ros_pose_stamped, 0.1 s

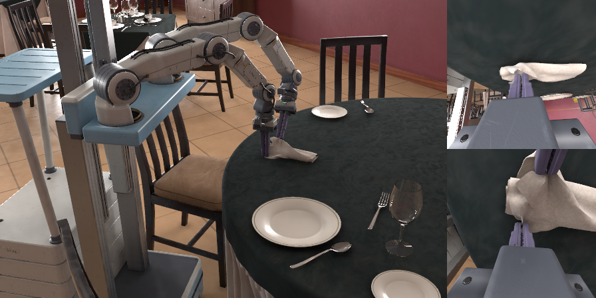R 628 241 13, 2 -1 -100, 97 -22 2, 2. L 668 335 46, -8 -67 -74, 99 -14 2, 2. Camera 914 -1396 839, -24 87 -44, 97 25 -4
right_pose: {position: {x: 0.6284, y: 0.2411, z: 0.0130}, orientation: {x: 0.782, y: 0.623, z: 0.007, w: 0.010}}
right_gripper: {position: 0.0022}
left_pose: {position: {x: 0.6683, y: 0.3353, z: 0.0462}, orientation: {x: 0.706, y: 0.609, z: -0.267, w: 0.243}}
left_gripper: {position: 0.0018}

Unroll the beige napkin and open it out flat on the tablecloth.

right_pose: {position: {x: 0.6350, y: 0.2384, z: 0.0099}, orientation: {x: 0.782, y: 0.623, z: 0.005, w: 0.010}}
right_gripper: {position: 0.0047}
left_pose: {position: {x: 0.6687, y: 0.3353, z: 0.0460}, orientation: {x: 0.707, y: 0.609, z: -0.268, w: 0.243}}
left_gripper: {position: 0.0030}
